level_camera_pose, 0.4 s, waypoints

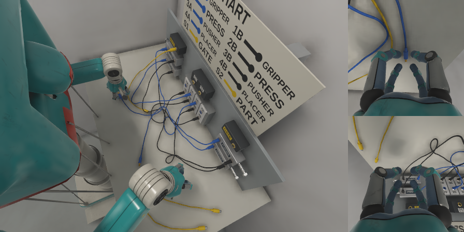R 68 604 86, 40 90 18, 29 -31 91, 30, tips 0 -22 123, 22 0 123, 0 22 123, -22 0 123. L -202 723 498, -7 99 11, -24 9 -97, 30, tips 0 22 123, 22 0 123, 0 -21 123, -21 0 123. Base. Camera 764, 8 88 47, 100 -9 0
R517651272540590518529469591030t500500500i500500500m500500500r500500500 L449681375493599511476509403030t500500500i500500500m500500500r500500500 B500500500

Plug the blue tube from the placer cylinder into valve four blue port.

L450687374491599515475512404030
